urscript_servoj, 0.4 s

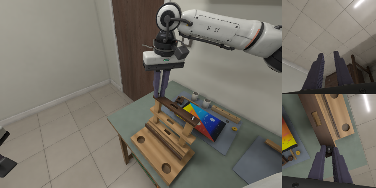R joints 105 45 -90 98 -78 100 -116, 463 -221 1080, 0 0 -100, 17 99 0, 16. L joints 114 58 -111 135 -103 97 -35, 386 307 1013, 27 36 -89, -92 36 -13, 24. Torso joints 399. Base. Head -20 40. Camera 149 -29 1378, 72 -26 -64, -34 -94 0
servoj([1.8365, 0.7931, -1.5629, 1.7146, -1.3566, 1.7391, -2.0299]) # right
rq_move(223) # right
servoj([1.9870, 1.0168, -1.9418, 2.3600, -1.7932, 1.6948, -0.6186]) # left
rq_move(208) # left
set_torso([0.399])
set_base([0.000, 0.000, 0.0000])
set_head([-0.3497, 0.6971])

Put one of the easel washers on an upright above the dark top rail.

rq_move(199) # right
set_base([0.000, 0.000, -0.0001])
set_head([-0.3472, 0.6981])
